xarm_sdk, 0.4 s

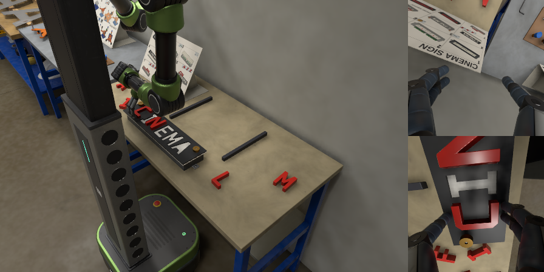R 162 157 71, -1 1 -100, -100 -1 1, 89, tips 0 -54 145, 12 52 147, -12 53 147. L 517 572 354, 0 0 -100, -31 95 0, 96, tips 0 57 146, 12 -56 147, -12 -56 147. Base. Camera -412 -993 961, 49 59 -64, 77 -64 0
right.set_servo_cartesian([161.6, 156.6, 71.1, 179.4, 0.7, -89.7])
right.set_gripper_position(602)
right.move_thumb(0.0, -53.9, 145.2)
right.move_index(11.5, 52.4, 146.8)
right.move_middle(-11.5, 52.7, 147.0)
left.set_servo_cartesian([517.1, 572.2, 353.6, -179.8, 0.1, -162.0])
left.set_gripper_position(644)
left.move_thumb(0.0, 56.9, 145.7)
left.move_index(11.5, -55.9, 146.7)
left.move_middle(-11.5, -55.7, 146.8)
base.move(0.0, 0.0, 0.0)

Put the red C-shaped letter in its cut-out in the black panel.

right.set_servo_cartesian([161.9, 156.9, 74.4, 179.5, 0.7, -89.7])
right.set_gripper_position(646)
right.move_thumb(0.0, -56.4, 145.1)
right.move_index(11.5, 56.5, 146.6)
right.move_middle(-11.5, 55.5, 146.8)
left.set_servo_cartesian([517.0, 572.1, 353.8, -179.8, 0.1, -162.0])
left.set_gripper_position(648)
left.move_index(11.5, -56.3, 146.6)
left.move_middle(-11.5, -56.6, 146.7)
base.move(-0.1, 0.0, 0.0)
